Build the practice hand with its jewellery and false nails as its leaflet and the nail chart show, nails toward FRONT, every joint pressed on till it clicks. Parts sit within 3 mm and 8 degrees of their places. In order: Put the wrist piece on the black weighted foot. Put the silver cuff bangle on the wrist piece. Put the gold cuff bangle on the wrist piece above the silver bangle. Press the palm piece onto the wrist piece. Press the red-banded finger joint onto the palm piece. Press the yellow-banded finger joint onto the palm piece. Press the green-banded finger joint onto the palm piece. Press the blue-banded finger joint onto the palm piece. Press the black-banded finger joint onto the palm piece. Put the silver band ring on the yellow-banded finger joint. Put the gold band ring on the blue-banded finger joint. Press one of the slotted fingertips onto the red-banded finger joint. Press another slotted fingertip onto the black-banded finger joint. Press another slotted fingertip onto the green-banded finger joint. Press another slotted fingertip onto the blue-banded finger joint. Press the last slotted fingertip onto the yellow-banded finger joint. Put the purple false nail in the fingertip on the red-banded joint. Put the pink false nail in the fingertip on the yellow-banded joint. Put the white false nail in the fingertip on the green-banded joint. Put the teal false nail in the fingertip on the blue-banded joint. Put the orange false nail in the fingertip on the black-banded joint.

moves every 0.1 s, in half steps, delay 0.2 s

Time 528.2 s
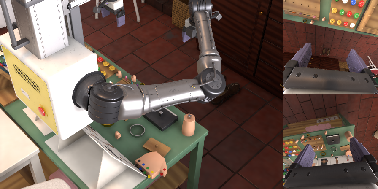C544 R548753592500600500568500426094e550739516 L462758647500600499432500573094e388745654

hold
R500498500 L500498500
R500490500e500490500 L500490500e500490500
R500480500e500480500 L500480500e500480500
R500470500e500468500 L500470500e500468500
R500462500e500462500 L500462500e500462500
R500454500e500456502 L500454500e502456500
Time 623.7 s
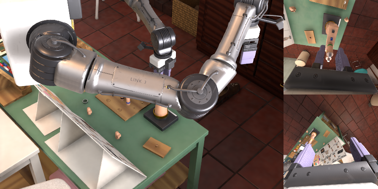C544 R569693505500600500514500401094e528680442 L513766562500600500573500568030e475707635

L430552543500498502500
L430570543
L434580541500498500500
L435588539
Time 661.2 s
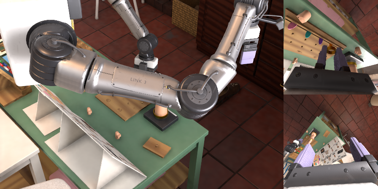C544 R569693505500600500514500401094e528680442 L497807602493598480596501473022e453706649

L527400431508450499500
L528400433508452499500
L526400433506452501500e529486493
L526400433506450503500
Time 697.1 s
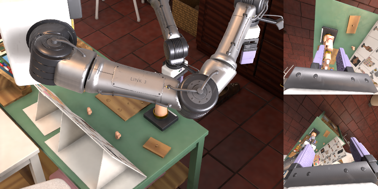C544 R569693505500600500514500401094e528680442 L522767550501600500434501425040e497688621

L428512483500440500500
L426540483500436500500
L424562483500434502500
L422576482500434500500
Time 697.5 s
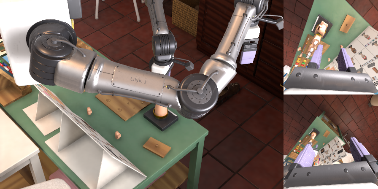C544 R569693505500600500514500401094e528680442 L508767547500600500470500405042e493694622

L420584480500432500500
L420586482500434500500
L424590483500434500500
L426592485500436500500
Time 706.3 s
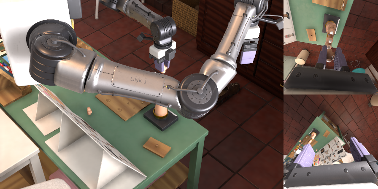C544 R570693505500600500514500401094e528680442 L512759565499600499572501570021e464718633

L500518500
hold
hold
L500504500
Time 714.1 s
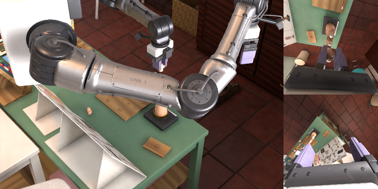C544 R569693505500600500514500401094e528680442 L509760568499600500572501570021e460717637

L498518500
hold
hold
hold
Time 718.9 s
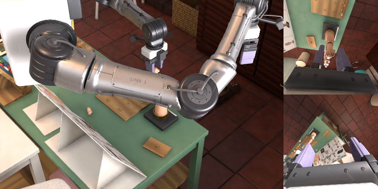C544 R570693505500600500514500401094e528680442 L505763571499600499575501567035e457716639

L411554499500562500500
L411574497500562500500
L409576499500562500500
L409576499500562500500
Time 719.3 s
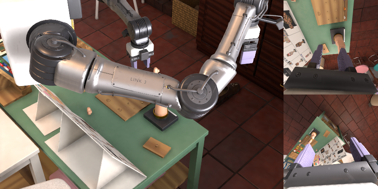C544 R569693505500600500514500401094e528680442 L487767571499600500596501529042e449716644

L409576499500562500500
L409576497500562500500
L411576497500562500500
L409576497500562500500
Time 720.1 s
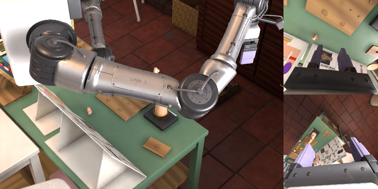C544 R569693505500600500514500401094e528680442 L448800570499600501581501441042e435721643

L431562497500548500500
L460550498500530500500
L484540500
L498522500500502500500
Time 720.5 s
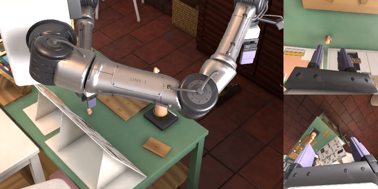C544 R569693505500600500514500401094e528680442 L432814569500600500553500415042e433726639

hold
L500500502
hold
L500502502
L500518504
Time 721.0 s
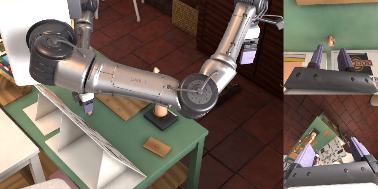C544 R569693505500600500514500401094e528680442 L431819569500600500551500414042e433727638

L501536506500502500500
L500544504
L500538500
L500522500
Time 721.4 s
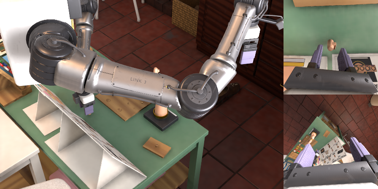C544 R569693505500600500514500401094e528680442 L431825570500600500550500413042e433729636

hold
hold
L500500500500500500460
L500500500500500500460
L500500500500500500460
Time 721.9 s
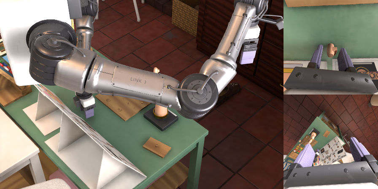C544 R569693505500600500514500401094e528680442 L432828570500600500550500413042e433730635

hold
hold
L500500500500500500468
hold
hold
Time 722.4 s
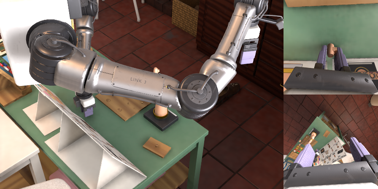C544 R569693505500600500514500401094e528680442 L432828570500600500550500413021e433730635

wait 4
L500486500
L504470500500498500500
L522456498500486500500
L546446493500472500500
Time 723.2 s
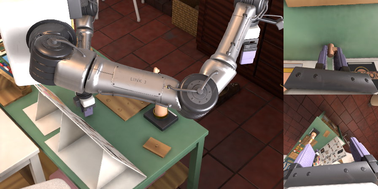C544 R569693505500600500514500401094e528680442 L432826570500600500550500413021e433729636

L569432489500458500500
L583424490500450500500
L587418489500446500500
L589416487500446500500
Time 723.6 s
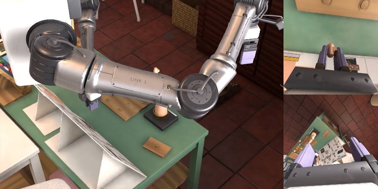C544 R569693505500600500514500401094e528680442 L442813569500600500569500427021e435725640

L589416485500444500500
L593416487500444500500e540490498
L593418487500444502500
L593418487500444502500
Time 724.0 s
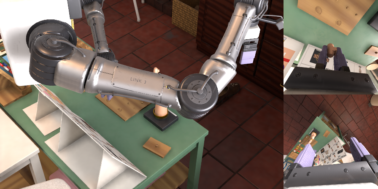C544 R569693505500600500514500401094e528680442 L461795566500600500592500460021e441722641

L591418485500446500500
L593416487500446500500
L591416487500446500500
L593418487500444500500
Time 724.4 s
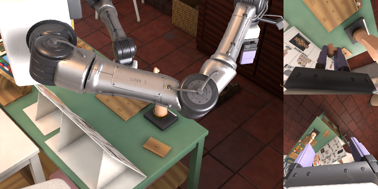C544 R569693505500600500514500401094e528680442 L481777563499600500600501500021e451721638

L597430486502442500500
L601444486502438500500
L599464486500440500500
L587488487500448500500
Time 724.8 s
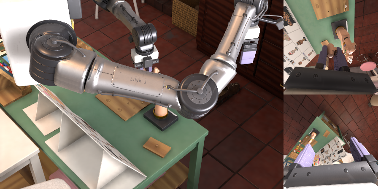C544 R569693505500600500514500401094e528680442 L502761561499600500591501541021e463721631

L556512493500466498500
L526526497500484498500
L506520501
L500508500
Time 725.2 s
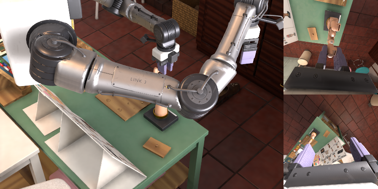C544 R570693505500600500514500401094e528680442 L517760559499600499573501568021e469723625

hold
L498502500500500500500
hold
L500500500
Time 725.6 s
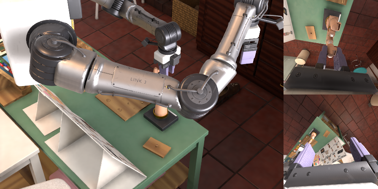C544 R569693505500600500514500401094e528680442 L518762559499600499573501569021e468723624

L500502500
L500506500500498500500
L498508500
L500510500500498500500
L500510500
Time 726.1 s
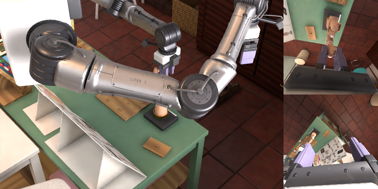C544 R569693505500600500514500401094e528680442 L517763559499600499572501569021e468724624

L500510500
hold
hold
L500504500
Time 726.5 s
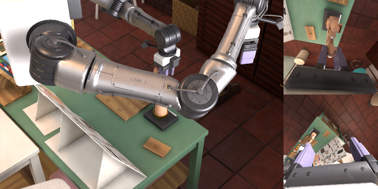C544 R569693505500600500514500401094e528680442 L518764559499600499572501570021e467724624

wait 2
L500504500
L500508500
L498512500
L498516500
L498518500
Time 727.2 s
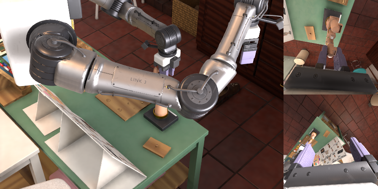C544 R570693505500600500514500401094e528680442 L518765559499600499572501570021e467724624

L496518500
L496516500
hold
L496514500
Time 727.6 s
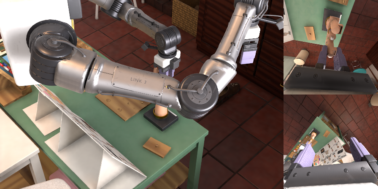C544 R570693505500600500514500401094e528680442 L518766559499600499572501570021e467725624

L498510500
L498508500
L498506500
hold
hold
L500500500
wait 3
L500500500500500500514
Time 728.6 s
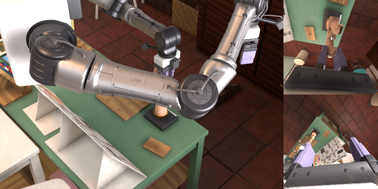C544 R569693505500600500514500401094e528680442 L518766559499600499572501570021e467725624

L500500500500500500513
hold
hold
hold
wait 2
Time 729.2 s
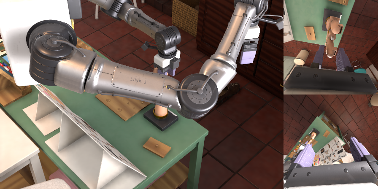C544 R569693505500600500514500401094e528680442 L518766559499600499572501570034e467725624

hold
L498480500
L496460504
L491454515500504500500
L483464528500510500500
L466484546500518500500
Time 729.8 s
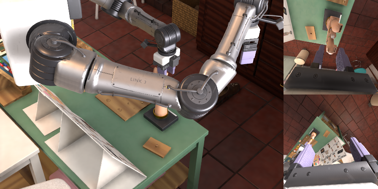C544 R569693505500600500514500401094e528680442 L517760559500600499572501570034e468723626

L452506563500524500500
L443530576500528502500
L442546580500528502500
L441560578500528500500
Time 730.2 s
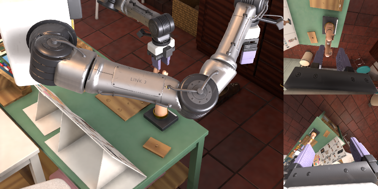C544 R569693505500600500514500401094e528680442 L509758570500600499581501559034e458718638

L443568576500528500500
L445572574500526500500
L447572574500526500500
L447570574500526500500
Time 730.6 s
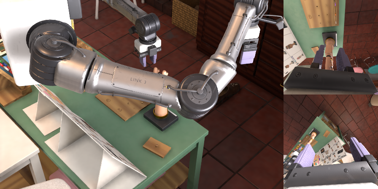C544 R569693505500600500514500401094e528680442 L497772586499600500591501540034e442712649

L445570574500526500500
L443572574500526500500
L443572574500526500500
L445572574500526500500
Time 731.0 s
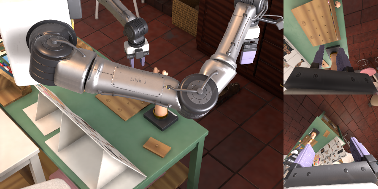C544 R569693505500600500514500401094e528680442 L485787602499600500598501522034e431706655

L447572572500526498500
L447572572500526500500
L446568568500526500500
L456558559500520500500
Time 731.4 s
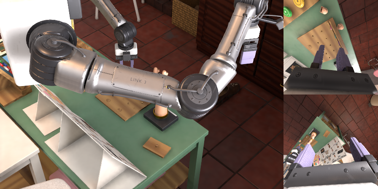C544 R569693505500600500514500401094e528680442 L473803617499600500600501503034e424703657

L466548546502516500500
L482540526
L493534509500504500500
L500520500
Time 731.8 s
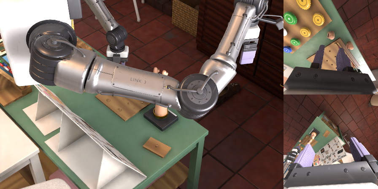C544 R569693505500600500514500401094e528680442 L464814629499600500599501488034e423704656

hold
L500500502
hold
L500504500
